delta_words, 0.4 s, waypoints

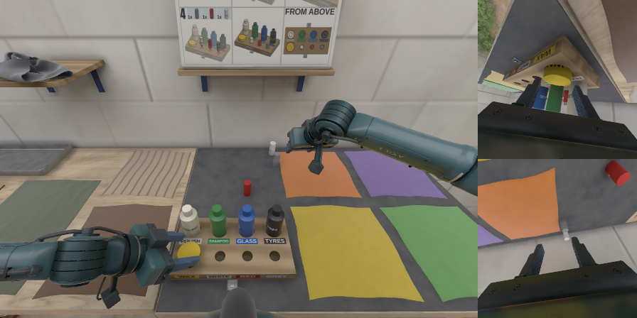R 180 358 491, -6 79 61, -100 0 -9, 54. L -123 457 235, 56 71 43, -62 0 79, 62. Base. Head 0 39. Camera 1365, 0 63 78, 100 0 0

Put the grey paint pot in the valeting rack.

R right 0 tipaway 0 L left 83 up 50 away 44 tipnear 4 ccw 8 tipleft 3 B500500500
